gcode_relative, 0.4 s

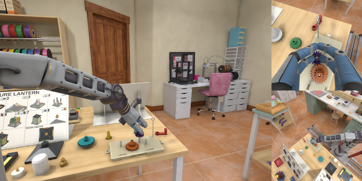R 613 -419 92, 24 -55 -80, -92 -40 0, 0, tips 18 -3 146, 18 8 146, -18 13 146, -18 -13 146. Camera 31 -253 424, 95 -23 -22, -24 -97 -2

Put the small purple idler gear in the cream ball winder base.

G91 G1 X-0.8 Y1.7 Z-9.8 A0.0 B0.0 C-1.9 S0.6
